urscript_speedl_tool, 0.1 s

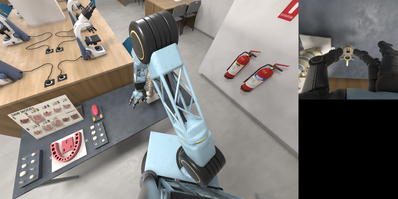R -88 833 524, -4 100 -1, -83 -4 -55, 28, tips 0 -27 175, 30 95 176, 0 24 177, -30 99 175. Camera 998, 0 84 54, 100 0 0

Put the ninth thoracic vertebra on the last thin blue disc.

speedl(in_tool([-0.027, -0.088, -0.213, 0.02, -0.01, 0.08]), a=5)
rq_move(232)
set_thumb([0.000, 0.000, 0.000])
set_index([0.000, 0.000, 0.000])
set_middle([0.000, 0.000, 0.000])
set_ring([0.000, 0.000, 0.000])
